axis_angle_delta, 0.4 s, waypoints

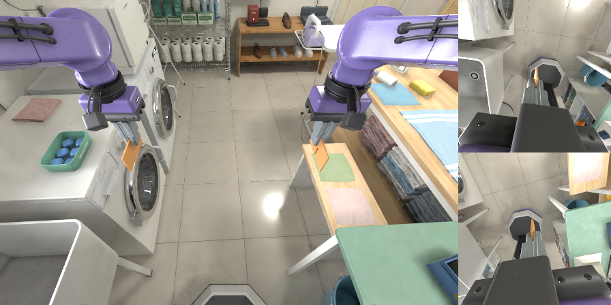R 433 -201 357, 1 0 -100, 0 -100 0, 2. L 436 221 353, 1 0 -100, 0 -100 0, 2. Base. Head 0 52. Camera 117 1 703, 62 0 -78, 0 -100 0

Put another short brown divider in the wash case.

right position: 0.6 -0.2 -0.3; rotation: 0.22 0.97 -0.06 0.4; gripper: 0.0
left position: 0.6 -0.1 -0.3; rotation: 0.17 0.98 0.04 0.4; gripper: 0.0
base: 1.4 -0.1 -5.8
head: 0.1 0.0
